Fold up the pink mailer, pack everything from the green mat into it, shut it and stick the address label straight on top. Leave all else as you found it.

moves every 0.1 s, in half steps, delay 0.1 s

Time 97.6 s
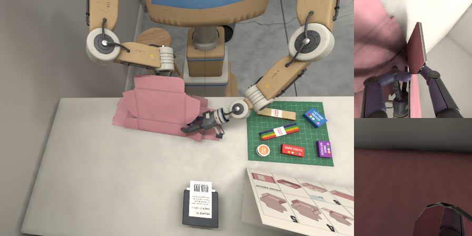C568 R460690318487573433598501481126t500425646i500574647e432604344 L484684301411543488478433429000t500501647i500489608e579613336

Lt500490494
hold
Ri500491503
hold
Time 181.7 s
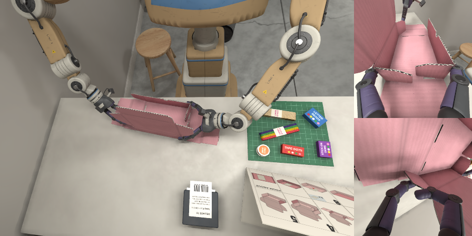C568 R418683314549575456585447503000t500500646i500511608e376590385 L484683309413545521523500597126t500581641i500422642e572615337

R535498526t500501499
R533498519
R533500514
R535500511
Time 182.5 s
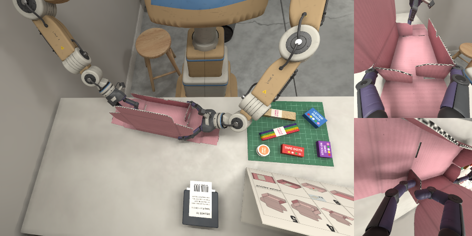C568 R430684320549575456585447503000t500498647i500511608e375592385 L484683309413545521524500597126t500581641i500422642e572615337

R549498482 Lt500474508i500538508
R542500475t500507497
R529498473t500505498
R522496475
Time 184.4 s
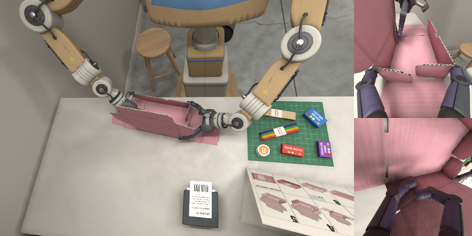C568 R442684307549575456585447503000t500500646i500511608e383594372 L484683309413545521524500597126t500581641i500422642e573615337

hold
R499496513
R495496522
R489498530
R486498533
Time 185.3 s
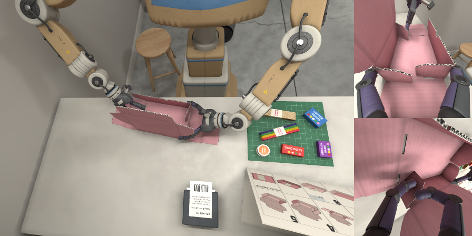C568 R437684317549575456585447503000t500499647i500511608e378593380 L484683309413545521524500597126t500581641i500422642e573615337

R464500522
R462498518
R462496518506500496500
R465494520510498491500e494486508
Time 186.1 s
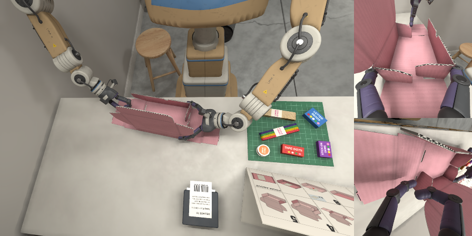C568 R422683325555575464581441499000t500500647i500511608e374589389 L484683309413545521524500597126t500581641i500422642e573615337

R476496531515498491500
R479498534517498492500
R481498538516500494500
R482498540516500494500
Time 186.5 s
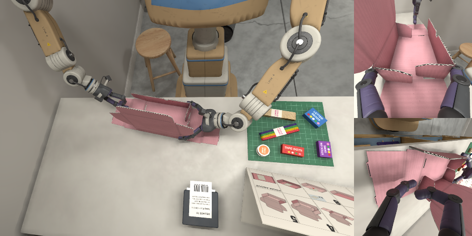C568 R417683332560575472577436493000t500500647i500511608e373588391 L484683309413545521524500597126t500581641i500422642e573615337

R488496543516500494500
R490496544516498494500
R497496542513496495500
R502498540510494498500
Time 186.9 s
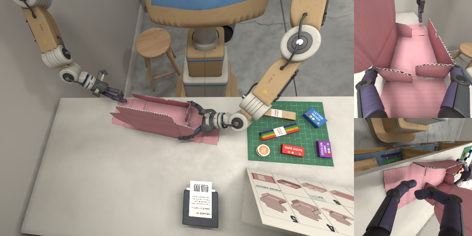C568 R414683340563575481574434486000t500500647i500511608e372587393 L484683309413545521524500597126t500581641i500422642e573615337

R511500540507492499500
R516500539504490500500
R522500534503490499500
R526500525503492499500
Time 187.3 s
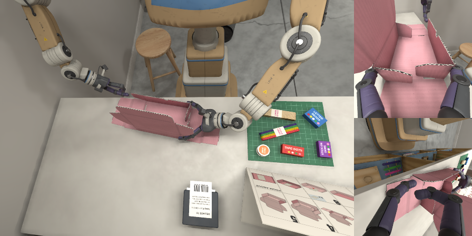C568 R416683348565575487574434488000t500500647i500511608e371587395 L484683309413545521524500597126t500581641i500422642e573615337

R532500512
R534500502
R536500498
R532500497
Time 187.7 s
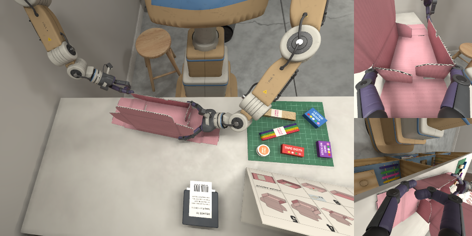C568 R422684350565575490574434489000t500500647i500511608e372587395 L484683309413545521524500597126t500581641i500422642e573615337

R520500498
hold
hold
hold
R498498495
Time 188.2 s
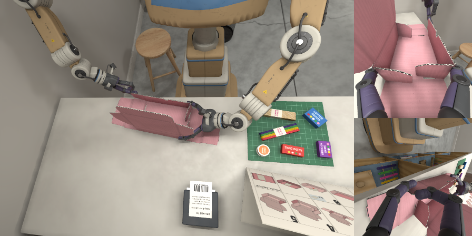C568 R426684350565575490574434489000t500500647i500511608e372588394 L484683309413545521524500597126t500581641i500422642e573615337

R496498485
R494498478
R496498474 Lt500476508i500540509
R498498471
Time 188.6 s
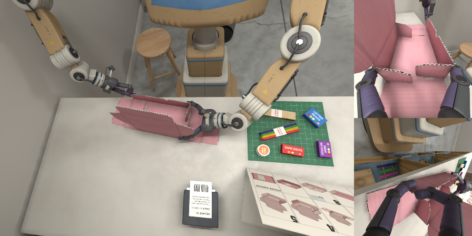C568 R424684346565575490574434489000t500500647i500511608e373588392 L484683309413545521524500597126t500581641i500422642e572615337

R499498467
R502498466t500500499
R507498464
R513496466
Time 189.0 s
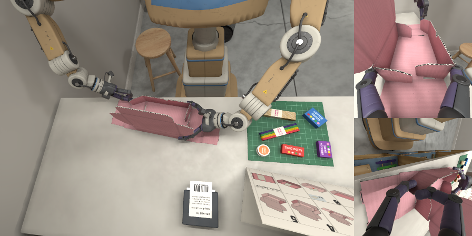C568 R424685339566575490574434489000t500500646i500511608e374589387 L484683309413545521523500597126t500581641i500422642e573615337

R514496467
R517498470
R522498475
R526498476
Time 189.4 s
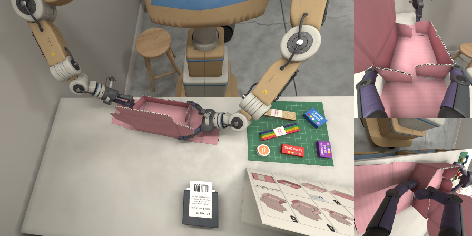C568 R427685333566575490574434489000t500500646i500511608e377591381 L484683309413545521523500597126t500581641i500422642e573615337

R529498478
R531498483
R536498487t500501500
R541498492
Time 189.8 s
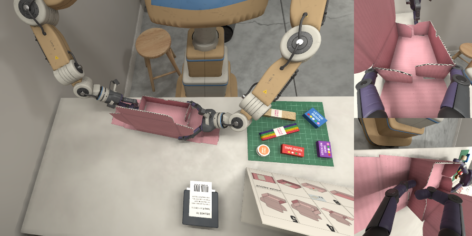C568 R432685329565575490574434489000t500499646i500511608e379592377 L484683309413545521523500597126t500581641i500422642e573615337

R545496496 Lt500474508i500539508
R550500500t500504500
R543500506t500504499
R536500513
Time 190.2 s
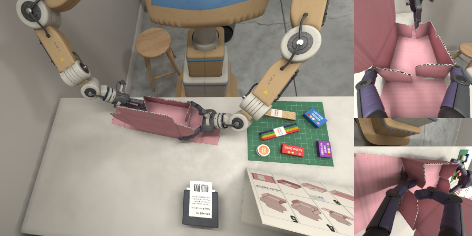C568 R440685327565575490574434489000t500500647i500511608e381593375 L484683309413545521523500597126t500580641i500422642e573615337

R532498516
R530498522
R527496523
R523496523
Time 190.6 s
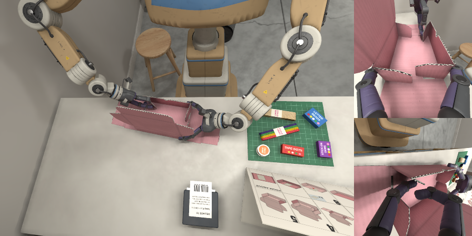C568 R446685331565575490574434489000t500501646i500511608e381594375 L484683309413545521524500597126t500580641i500422642e573615337

R515496520
R509496515t500499500
hold
hold
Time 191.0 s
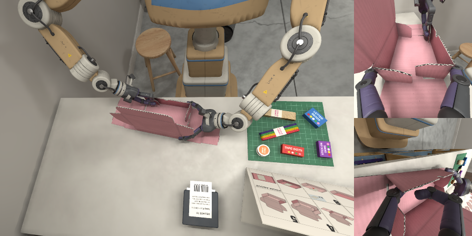C568 R449685334565575490574434489000t500501646i500511608e380594377 L484683309413545521524500597126t500580641i500422642e573615337

hold
R494496493
R487496485
R478498480
R474500480
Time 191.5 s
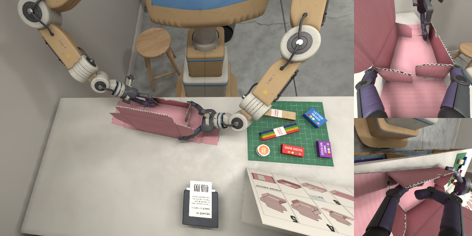C568 R447685332565575490574434489000t500500646i500511608e380594376 L484683309413545521524500597126t500580641i500422642e572615337

R469500482
R464498487e504492491 L500506509
R461498494
R462496497
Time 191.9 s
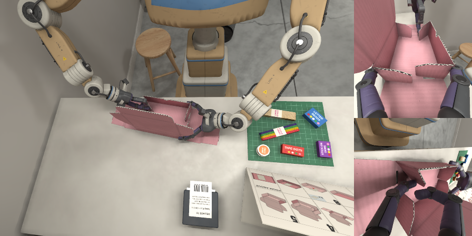C568 R441685329566575490574434489000t500500646i500511608e381593376 L484683309413545521524500597126t500580641i500422642e572615337

R462496501501500503500 L499506508
R462492501501502507500
R459490504502504512500
R462490507502504512500
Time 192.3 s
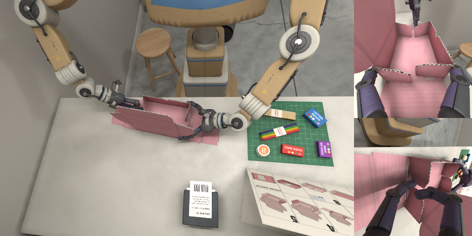C568 R432685328564576490575435488000t500500646i500511608e380591377 L484683309413545521524500597126t500580641i500422642e572615337

R460492507503504512500
R460494507503502512500
R460494507503502514500
R462496507502502516500
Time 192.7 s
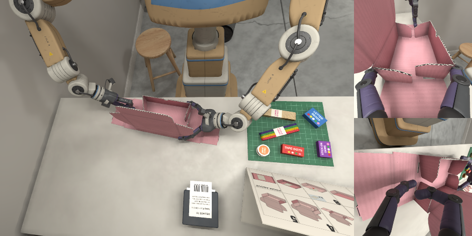C568 R424684329557581490580442485000t500500646i500511608e378588379 L484683310413545521524500597126t500580641i500422642e572615337

R462494507504502517500 L501506507
R460494507504502515500 L501508507
R461496505503502514500
R462498503503502514500
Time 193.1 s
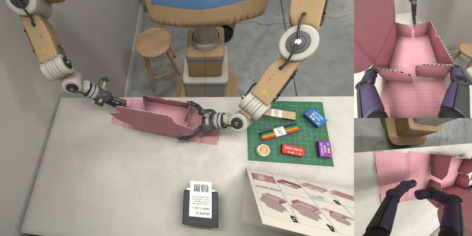C568 R415683330548587491585451483000t500500646i500511608e377586381 L484683310413545521524500597126t500580641i500422642e572615337

R462498503504502515500
R462500503504502517500 L502508505
R463504504504502517500
R465506505504502517500
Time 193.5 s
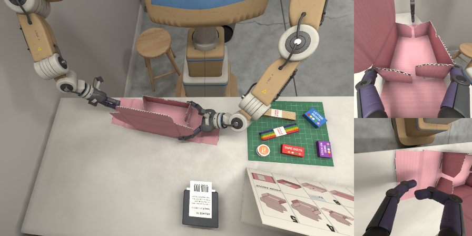C568 R407684331539592492590460481000t500500646i500511608e376584381 L484683309413545521524500597126t500580641i500422642e571615337

R467508505504502517500
R471510507503502514500
R475510507503502512500
R481510505502502510500
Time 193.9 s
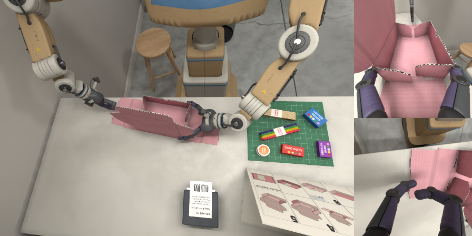C568 R399686331529596493593471479000t500500646i500511608e377584380 L484683309413545521524500597126t500580641i500422642e571615337

R488504502
R497500501
hold
hold
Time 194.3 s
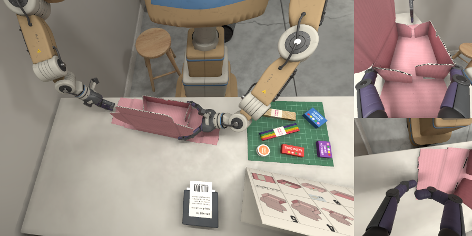C568 R396688332525597494594475477000t500500646i500511608e377585379 L484683309413545521524500597126t500580641i500422642e571615337

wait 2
R504496502
Lt500476508i500540509
R504496502
hold
R502496501 L501510507
